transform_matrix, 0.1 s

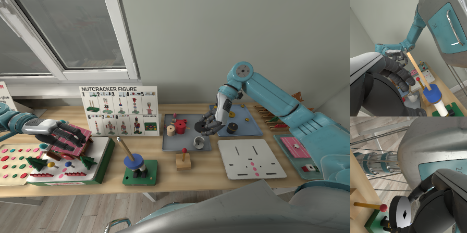R 348 -205 254, 19 56 -80, -94 33 0, 32, tips 14 15 124, 15 78 125, 6 45 62. L 391 254 261, -33 -47 -82, 13 84 -53, 43, tips 15 -18 124, 24 -76 126, 7 -76 126. Base. Head -16 48. Camera 111 -22 623, 64 -18 -74, -28 -96 0
right matrix: -0.264 -0.945 0.195 0.348 -0.759 0.328 0.562 -0.205 -0.595 0.000 -0.804 0.254; gripper: 0.032; thumb: 0.014 0.015 0.124; index: 0.015 0.078 0.125; middle: 0.006 0.045 0.062
left matrix: -0.934 0.127 -0.335 0.391 0.281 0.839 -0.466 0.254 0.221 -0.529 -0.819 0.261; gripper: 0.043; thumb: 0.015 -0.018 0.124; index: 0.024 -0.076 0.126; middle: 0.007 -0.076 0.126
base: 0.000 0.000 0.000
head: -0.279 0.839

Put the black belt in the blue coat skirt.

right matrix: -0.206 -0.967 0.153 0.344 -0.774 0.257 0.579 -0.158 -0.599 0.001 -0.801 0.276; gripper: 0.017; thumb: 0.015 0.032 0.121; index: 0.017 0.062 0.123
left matrix: -0.934 0.127 -0.334 0.391 0.281 0.838 -0.467 0.254 0.221 -0.530 -0.819 0.261
